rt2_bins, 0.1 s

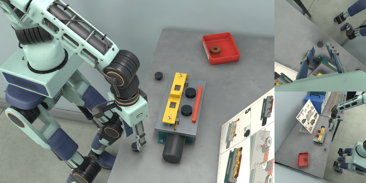R 463 -166 72, 0 0 -100, -89 45 0, 50. Camera 772 -605 862, -36 57 -74, 89 44 -10

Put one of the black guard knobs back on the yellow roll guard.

0 128 128 126 128 128 128 162
